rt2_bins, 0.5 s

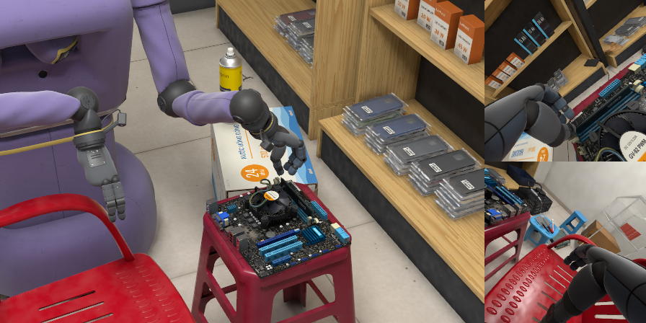R 569 54 550, 0 0 -100, 100 0 0, 83, tips 17 -11 104, 26 92 107, 7 92 107. L 577 446 521, 1 -5 -100, 11 -99 5, 7, tips 17 -29 105, 26 -52 107, 7 -52 107. Camera 1852 -184 1602, -74 31 -60, 38 92 0

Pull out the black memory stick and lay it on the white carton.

0 128 128 128 128 128 128 0 128 128 128 128 128 128 128 128 128 129 128 119 120 128 128 231 128 128 128 128 128 128 128 128 128
